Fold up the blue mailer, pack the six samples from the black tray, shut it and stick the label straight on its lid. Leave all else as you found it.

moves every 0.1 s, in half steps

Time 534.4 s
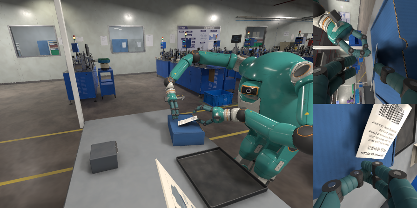C520 R526603472510577437511436424000t500501642i512502646m488502646e569522553 L555595459414518547516598491029t500524646i512477647m488477647e620575359

R468502497 L469500495e490492503 B484500500
R470498497 L470498497e490492503 B485500500
R473502498 L472500496e490492503 B486500500
R472498496 L473500498e491492504 B487500500
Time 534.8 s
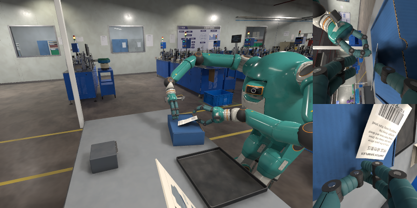C520 R526603472510577437511436424000t500501642i512502646m488502646e574526550 L555595459414518547516598492030t500525646i512477647m488477647e624573360

R475502496 L475502496500500500500t500499500e492494503 B487500500
R478500497 L479500498e492496503 B489500500
R483502498 L483500498e494496502 B490500500
R483500498 L484500499e494496502 B492500500
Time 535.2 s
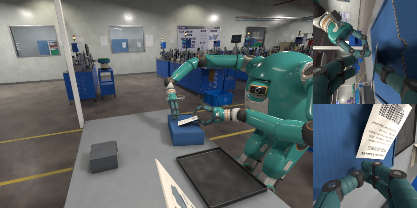C520 R526603472510577437511436424000t500501642i512502646m488502646e578529547 L555595459414518547516598492030t500524646i512477647m488477647e628572362

R487500500 L486500498 B494500500
R492500499 B496500500
L496500498
hold
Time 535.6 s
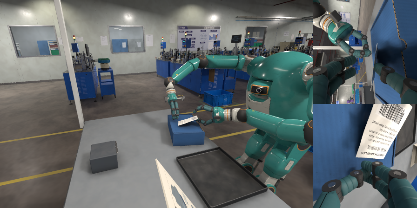C520 R526603472510577437511436424000t500501642i512502646m488502646e580530545 L555595459414518547516598492029t500524646i512477647m488477647e629572362

hold
hold
hold
hold
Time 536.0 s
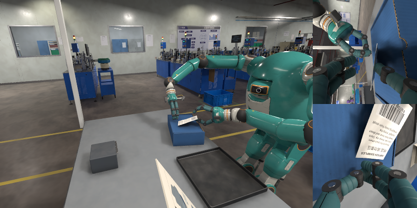C520 R526603472510577437511436424000t500501642i512502646m488502646e580530545 L555595459414518547516598492029t500524646i512477647m488477647e629572362

hold
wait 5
Lt500501500
hold
hold
